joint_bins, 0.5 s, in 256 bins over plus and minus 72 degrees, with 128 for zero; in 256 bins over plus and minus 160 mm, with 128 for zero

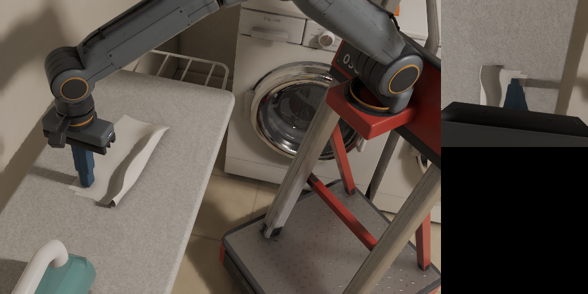R joints 9 42 75 0 63 -48, 759 -114 898, 0 0 -100, 63 -78 0, 0. Torso joints 560. Camera 960 637 1765, -41 -57 -71, -85 52 6

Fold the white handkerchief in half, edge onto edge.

128 128 128 128 127 128 0 128
